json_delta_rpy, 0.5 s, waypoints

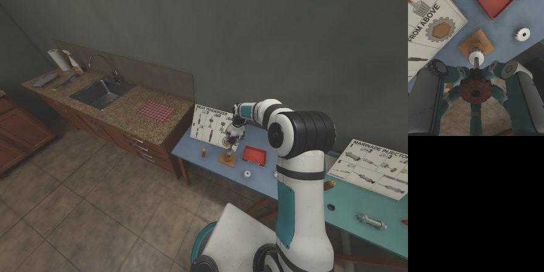R 552 353 269, 0 0 -100, -99 -10 0, 42, tips 0 -28 145, 26 -9 144, 18 23 145, -18 24 146, -28 -9 145. Base. Camera 7 230 982, 52 33 -79, 54 -84 0

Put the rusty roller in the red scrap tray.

{"arm": {"position": {"x": 26.9, "y": -32.6, "z": 7.4}, "rotation": {"roll": -0.1, "pitch": 0.1, "yaw": -4.2}, "grip": 0.17, "thumb": {"thumb_x": 0.0, "thumb_y": 30.0, "thumb_z": -18.9}, "index": {"index_x": -37.0, "index_y": 13.0, "index_z": -27.0}, "middle": {"middle_x": -27.0, "middle_y": -32.0, "middle_z": -30.0}, "ring": {"ring_x": 25.8, "ring_y": -35.6, "ring_z": -32.4}, "little": {"little_x": 41.0, "little_y": 11.6, "little_z": -31.0}}}
